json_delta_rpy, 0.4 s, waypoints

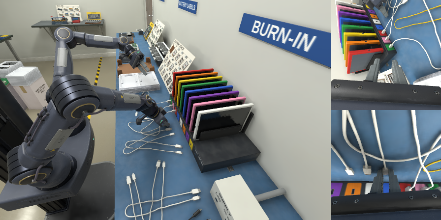R 592 -8 16, 56 13 -82, -23 97 -1, 11. L 536 293 187, 50 -65 -58, -36 45 -82, 26. Base. Camera 432 -585 607, 20 74 -64, 97 -24 1

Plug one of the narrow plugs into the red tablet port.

{"right": {"position": {"x": -1.1, "y": 0.3, "z": 13.3}, "rotation": {"roll": 0.1, "pitch": 0.0, "yaw": 0.0}, "grip": 0.07}, "left": {"position": {"x": 0.0, "y": -0.1, "z": 0.0}}}
